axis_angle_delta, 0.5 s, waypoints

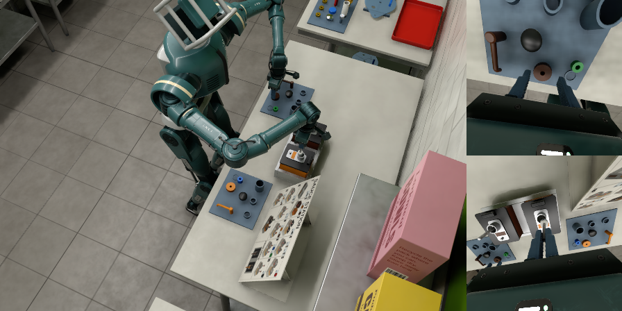R 521 -89 241, 0 0 -100, 0 -100 0, 6. L 287 261 55, 0 0 -100, 0 -100 0, 54. Base. Camera 664 -1018 1679, -22 46 -86, 91 41 -2

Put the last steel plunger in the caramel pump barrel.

right position: 0.3 0.7 -0.3; rotation: 0.59 -0.80 0.12 0.3; gripper: 0.0
left position: -0.2 0.2 -1.0
